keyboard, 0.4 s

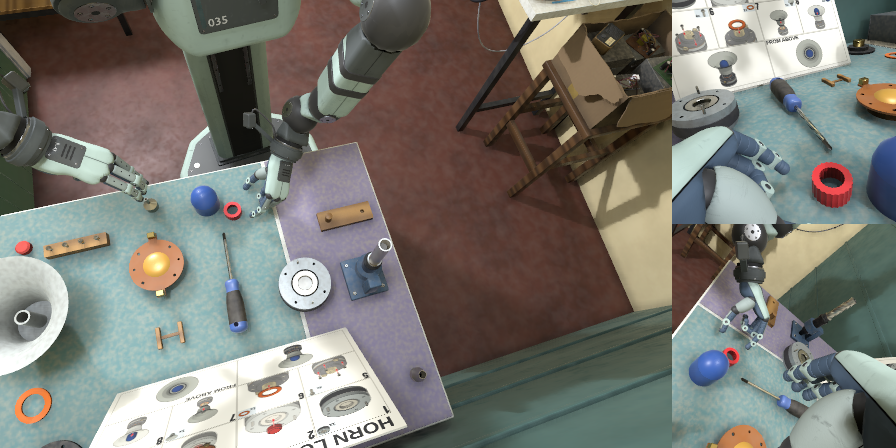R -295 608 286, 0 100 0, 99 0 -10, 81, tips 13 -10 103, 18 89 104, 3 89 105, -11 90 102. L -96 778 335, -64 74 -18, -27 0 96, 33, tips 13 -8 105, 13 -71 106, 5 -36 63, -9 -33 56. Base. Camera 807, 10 93 35, 99 -10 0

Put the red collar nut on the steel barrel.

L> a8 s8 e2
